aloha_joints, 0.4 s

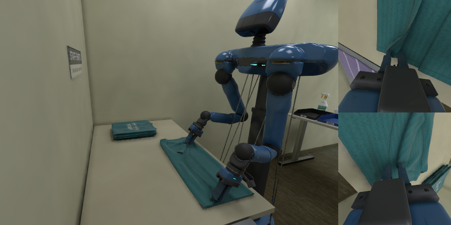R joints 0 -40 141 0 -67 -91, 317 -216 35, 56 0 -83, 83 1 56, 22. L joints 20 -14 127 9 -86 -108, 424 301 29, 47 0 -88, -88 0 -47, 22. Torso joints 616. Base. Camera 843 812 571, -33 -91 -27, -94 33 3
[0.346, -0.251, 2.214, 0.162, -1.499, -1.886, 0.23, 0.003, -0.703, 2.459, 0.004, -1.167, -1.583, 0.23, 0.616, 0.000, 0.000, 0.000]

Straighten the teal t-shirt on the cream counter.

[0.379, -0.321, 2.268, 0.177, -1.488, -1.919, 0.23, 0.002, -0.789, 2.485, 0.004, -1.106, -1.582, 0.23, 0.616, 0.000, 0.000, 0.000]
